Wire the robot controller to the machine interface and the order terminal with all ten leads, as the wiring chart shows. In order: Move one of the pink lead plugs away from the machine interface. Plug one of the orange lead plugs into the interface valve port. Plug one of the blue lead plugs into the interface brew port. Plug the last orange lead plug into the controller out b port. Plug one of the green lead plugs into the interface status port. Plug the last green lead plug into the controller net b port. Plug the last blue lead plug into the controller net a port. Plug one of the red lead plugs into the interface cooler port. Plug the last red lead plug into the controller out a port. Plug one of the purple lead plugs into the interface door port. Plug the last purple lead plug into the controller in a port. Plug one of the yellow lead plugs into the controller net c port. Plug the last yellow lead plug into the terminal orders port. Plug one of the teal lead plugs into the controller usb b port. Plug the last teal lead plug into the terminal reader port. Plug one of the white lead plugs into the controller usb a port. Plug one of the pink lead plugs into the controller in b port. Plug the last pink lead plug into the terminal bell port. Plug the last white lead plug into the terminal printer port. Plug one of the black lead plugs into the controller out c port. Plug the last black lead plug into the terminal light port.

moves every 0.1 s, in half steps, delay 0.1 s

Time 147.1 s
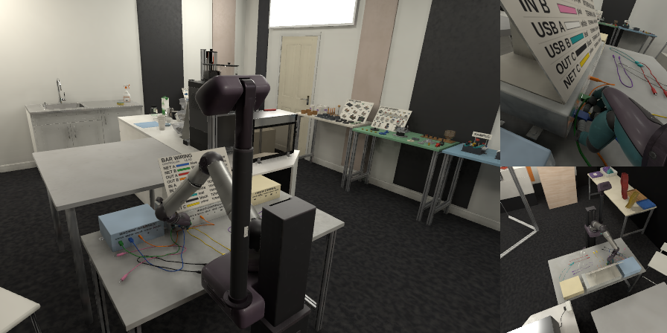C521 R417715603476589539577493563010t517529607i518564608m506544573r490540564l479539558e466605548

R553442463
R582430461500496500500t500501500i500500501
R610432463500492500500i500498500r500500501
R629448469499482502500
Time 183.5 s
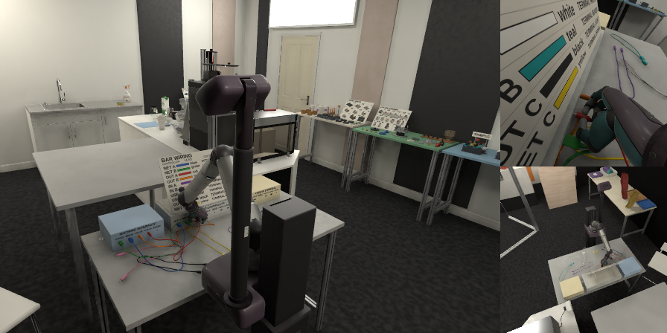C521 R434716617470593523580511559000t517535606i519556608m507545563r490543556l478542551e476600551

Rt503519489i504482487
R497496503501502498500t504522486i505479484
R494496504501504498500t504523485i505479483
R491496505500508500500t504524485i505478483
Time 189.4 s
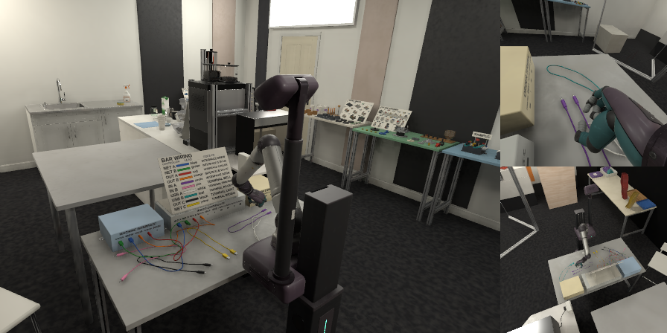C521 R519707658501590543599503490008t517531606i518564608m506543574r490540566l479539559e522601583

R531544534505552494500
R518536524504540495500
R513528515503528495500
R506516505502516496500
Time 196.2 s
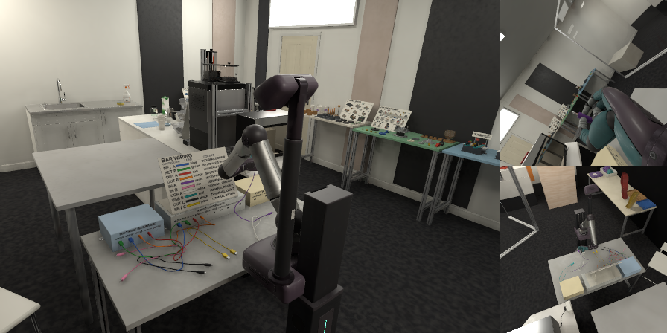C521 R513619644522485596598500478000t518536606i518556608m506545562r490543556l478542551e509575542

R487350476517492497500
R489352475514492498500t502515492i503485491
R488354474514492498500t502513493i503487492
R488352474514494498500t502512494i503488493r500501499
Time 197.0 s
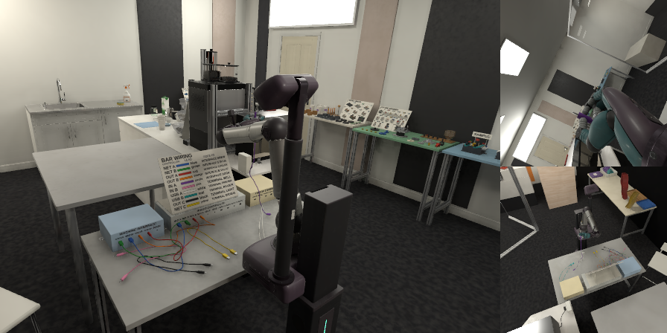C521 R508564635513469594599500487000t518536606i519556608m506545562r490543555l478542551e528564525

R490354473510494498500t501510496i501490494
R494364475509494500500t501509496i501491495
R493380481507494499500
R495402487t502510495i502489494
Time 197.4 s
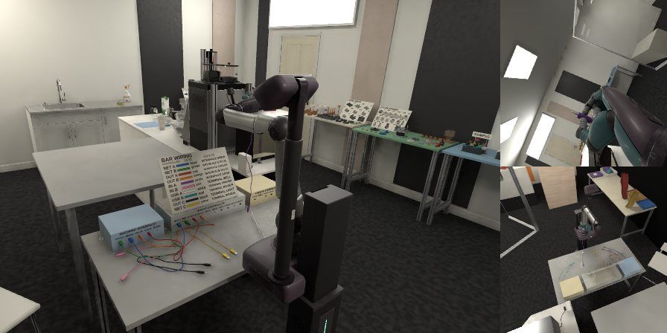C521 R505539631509464593600501491000t518536606i519556608m506545562r490543555l478542551e532563522

R497428492504498500500t501509496i501491495
R500458496503498499500t501508496i501492495
Ri502492495
hold
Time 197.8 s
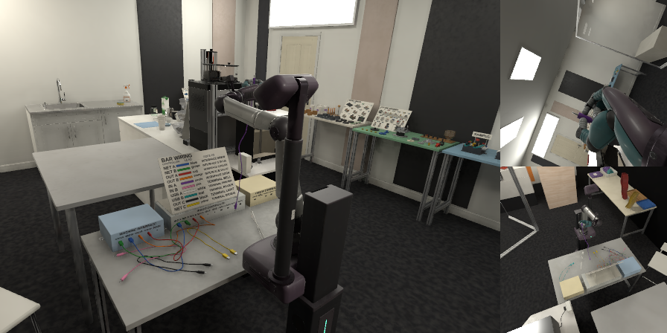C521 R504530630507463593600500492000t518536606i518556608m506545562r490543555l478542551e532563522

hold
R504498500502500501500
hold
hold
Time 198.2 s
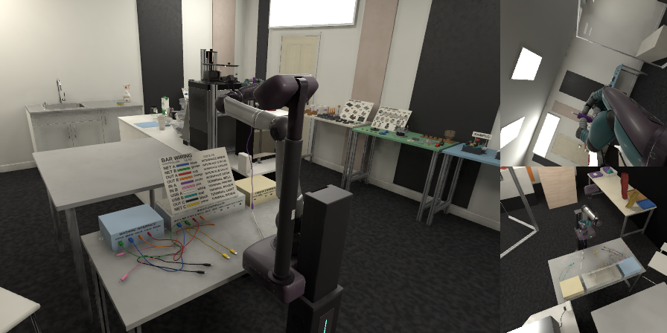C521 R505530630507462592600500492000t518536606i519556608m506545562r490543555l478542551e532563522

hold
R503500497
hold
hold
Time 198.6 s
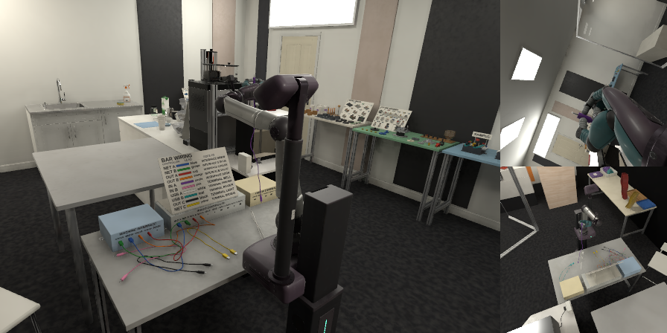C521 R505530630507462592600500492000t518536606i519556608m506545562r490543555l478542551e532563522

hold
hold
hold
hold
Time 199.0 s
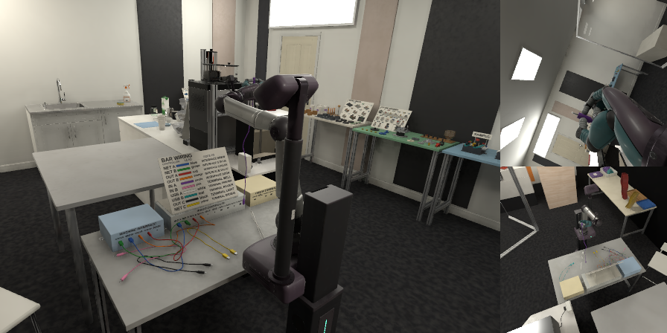C521 R505530630507462592600500492000t518536606i519556608m506545562r490543555l478542551e532563522

hold
hold
hold
hold
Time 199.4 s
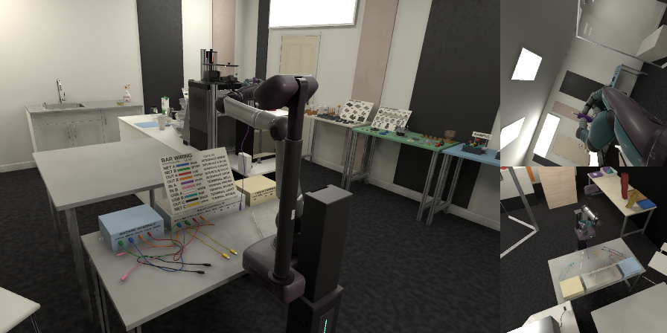C521 R505530630507462592600500492000t518536606i519556608m506545562r490543555l478542551e532563522

hold
hold
hold
hold
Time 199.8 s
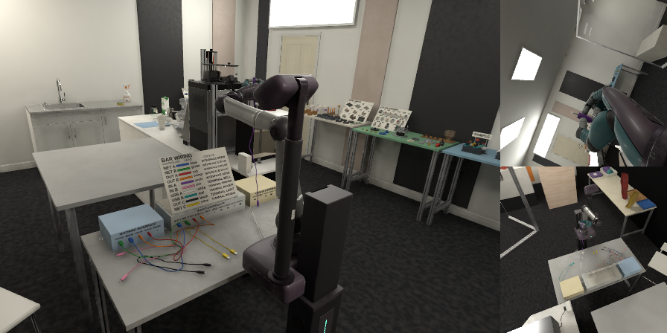C521 R505530630507462592600500492000t518536606i519556608m506545562r490543555l478542551e532563522

hold
Rt502508497
hold
hold
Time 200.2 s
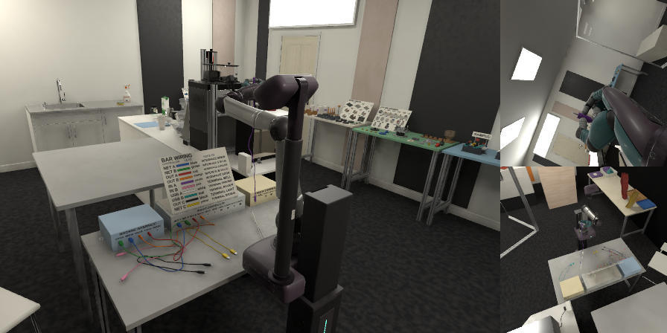C521 R505530630507462592600500492000t518536606i519556608m506545562r490543555l478542551e532563522

hold
hold
hold
hold
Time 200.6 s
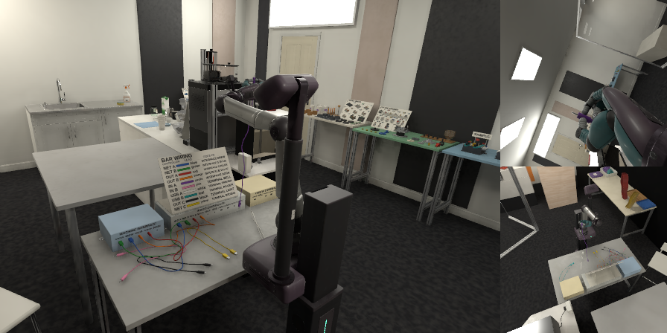C521 R505530630507462592600500492000t518536607i519556608m506545562r490543555l478542551e532563522

hold
hold
hold
hold
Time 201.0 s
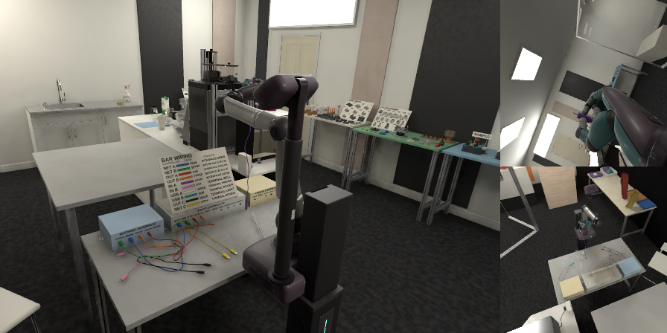C521 R505530630507462592600500492000t518536607i519556608m506545562r490543555l478542551e532563522

hold
hold
hold
hold
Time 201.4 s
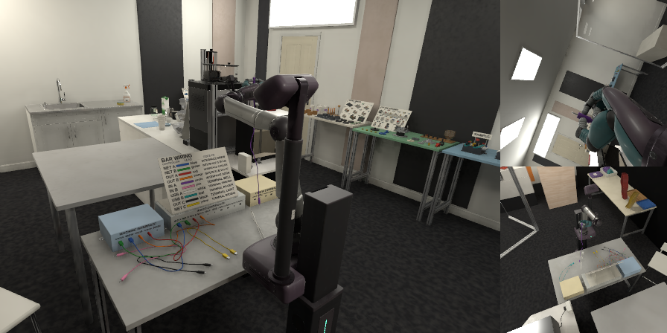C521 R505530630507462592600500492000t518536607i519556608m506545562r490543555l478542551e532563522

hold
hold
hold
hold
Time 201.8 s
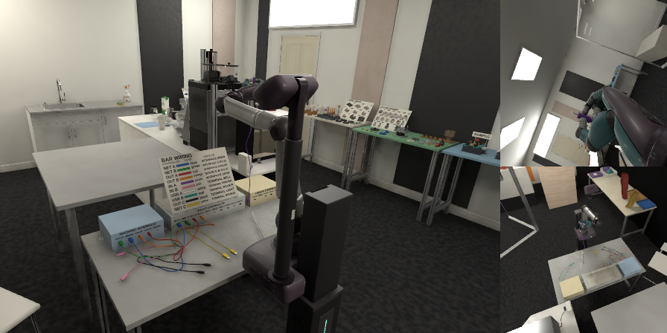C521 R505530630507462592600500492000t518536607i519556608m506545562r490543555l478542551e532563522

hold
hold
hold
hold
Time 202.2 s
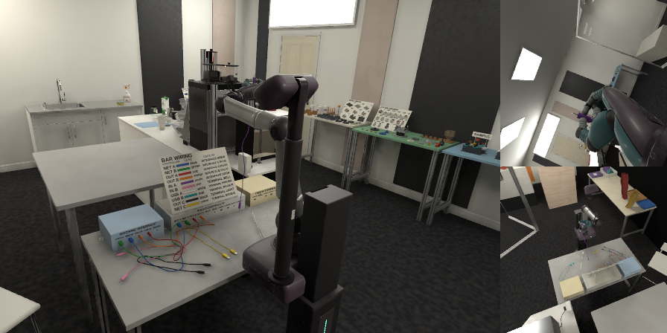C521 R505530630507462592600500492000t518536607i519556608m506545562r490543555l478542551e532563522

hold
hold
hold
hold
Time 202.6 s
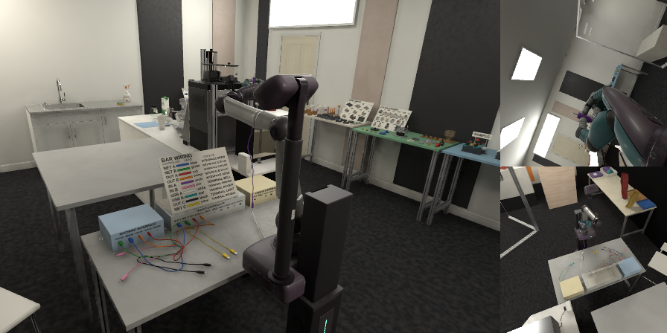C521 R505530630507462592600500492000t518536607i519556608m506545562r490543555l478542551e532563522

hold
R500500500498494499500
R496502500497488501500
R493504501496478500500
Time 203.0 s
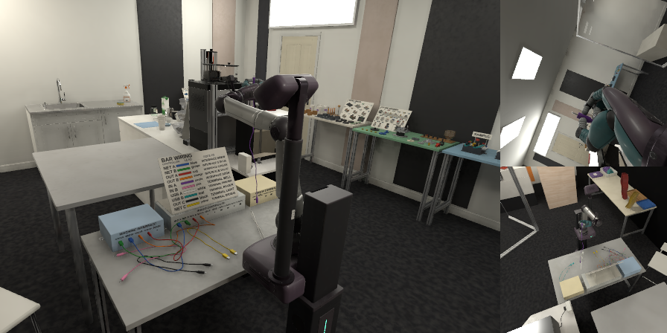C521 R504530630504463593600500495000t518536607i519556608m506545562r490543555l478542551e533563521

R489504504496472500500
R489504506494470499500
R486506507494468499500
R486506507494466499500t503508496
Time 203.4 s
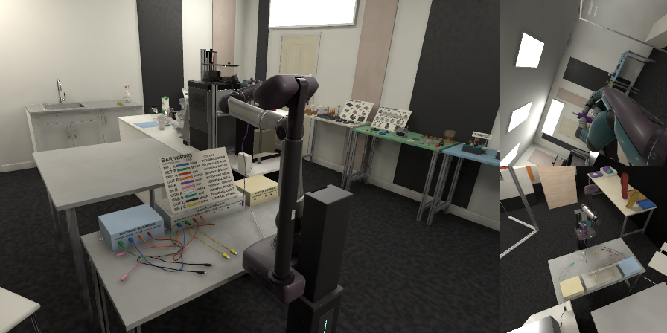C521 R500531631488466593599500513000t518536607i519556608m506545562r490543555l478542551e539562517

R486506507494462499500t502509495
R486508507492458498500t502508496
R483512508490454498500t502510495i501490494
R482514509491450496500t502512494i502489493
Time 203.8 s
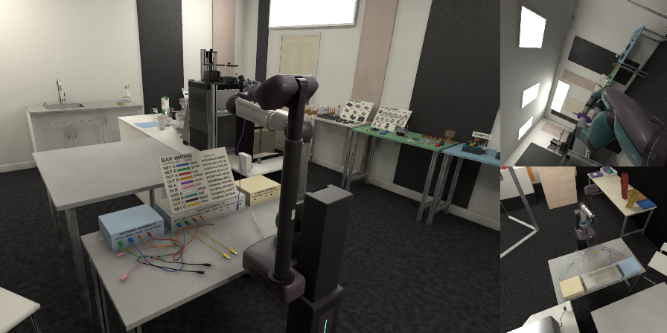C521 R496533633465470589593500537000t519536607i519556608m506545562r490543555l478542551e546562513

R484514510491446496500t502513492i502488492
R489512510492446494500t502515491i502486490
R494512508490444493500t502517490i498483488
R496512505491444491500t504517489e536506479
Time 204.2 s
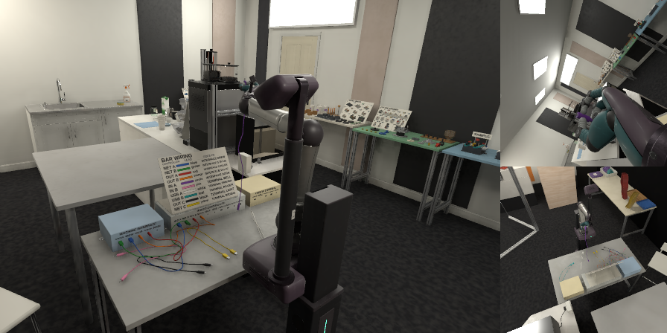C521 R492536634437476574576500565000t518536606i520556608m506545562r490543555l478542551e553563507

R498512499493446492500i502484489
R498510495496458494500
R502506492497470497500
R500500491499480497500t502515491i503486491e492502488
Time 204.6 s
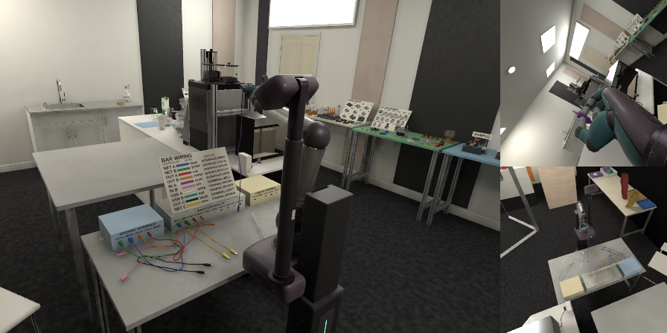C521 R490538633418481554555500583000t520536606i519556608m506545562r490543555l478542551e558563505

R501500494499482497500t501511494i502490494e473500483
R500504496497484497500t501508496i501493496
R499508497497484497500
R499508493498478495500
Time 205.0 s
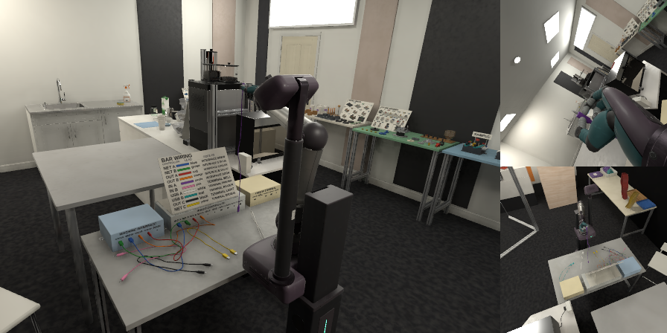C521 R490539632413483545546500589000t519536606i518556608m506545562r490543555l478542551e554563503

R499508484497464492500
R500508476497452492500
R499510469497446492500t501509496i502491495
R500510462498446490500t501510495i502490494
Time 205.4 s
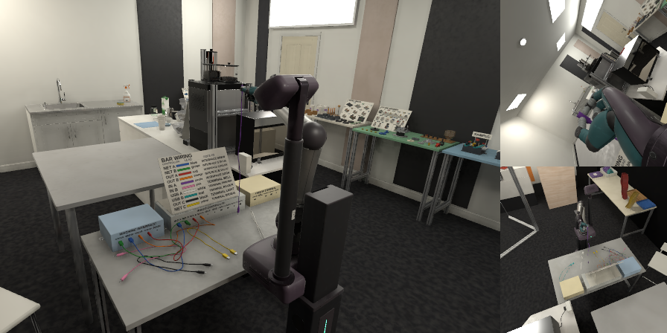C521 R489540627403488522522500598000t519536606i518556608m506545562r490543555l478542551e552563504

R499510455499446488500t501512493i502488493
R499512451501448489500t501514492i503487492
R496512452500452491500t501516491i502485490
R497512459502458492500t502517490i499483488
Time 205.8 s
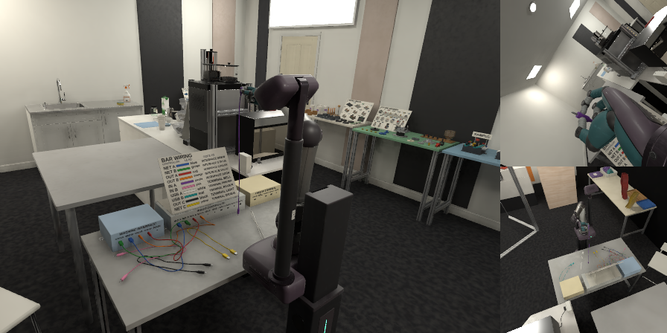C521 R488543618401494491491500600000t519536606i519556608m506545562r490543555l478542551e549563508

R498506466501466494500i503484489
R497504472502472496500
R499504473502474496500
R499510473502476496500t502513493i503487492
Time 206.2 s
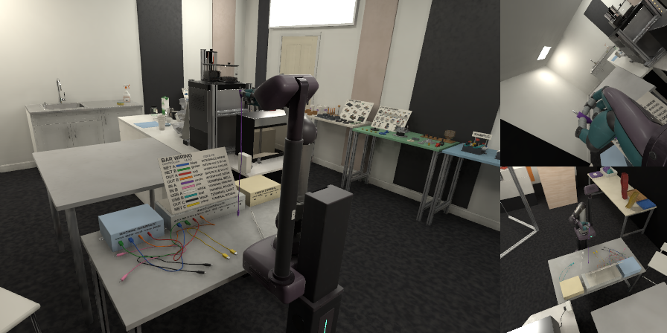C521 R487544611404497472472500596000t519536606i519556608m506545562r490543555l478542551e546562512

R498524475502480496500t501509496i502491495
R498542477502484496500t501508496i502492495
R498560481501488498500
R487568481501492498500
